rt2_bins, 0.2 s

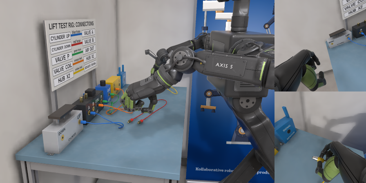R 359 -559 71, 43 6 -90, -21 -96 -17, 2, tips 17 35 106, 19 58 108, 6 45 63, -10 43 56, -22 42 51. L 435 343 202, 14 -21 -97, -99 0 -14, 12, tips 17 -28 106, 17 -66 108, 7 -44 74, -10 -40 66, -21 -39 60. Base. Camera 427 1065 487, 1 -96 -29, -100 -1 0

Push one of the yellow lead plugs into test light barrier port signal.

0 151 103 129 142 126 126 255 128 131 126 128 125 126 128 128 128 128 128 128 128 128 128 128 128 128 128 128 128 224 128 128 128 128 128 128 128 128 128 128 128 128 128 128 128 128 128 128
